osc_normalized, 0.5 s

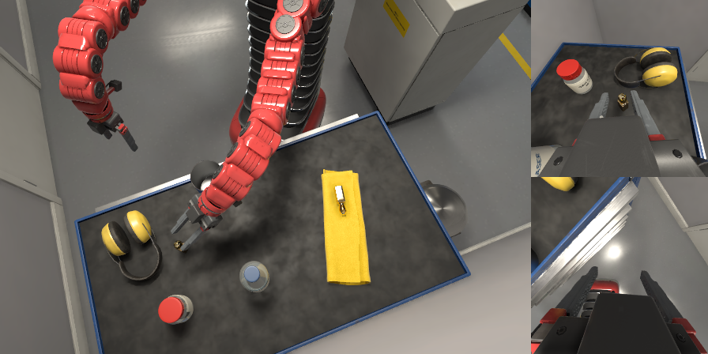R 698 -193 111, 10 0 -99, -4 -100 0, 80. L 874 107 124, 65 -40 -64, -53 -85 0, 40. Camera 911 393 996, -30 -17 -94, -41 91 -3

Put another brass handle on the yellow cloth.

[0.000, 0.000, -0.017, 0.000, 0.000, 0.000, -1.00, 0.006, -0.008, -0.039, 0.000, 0.000, 0.000, -0.01]
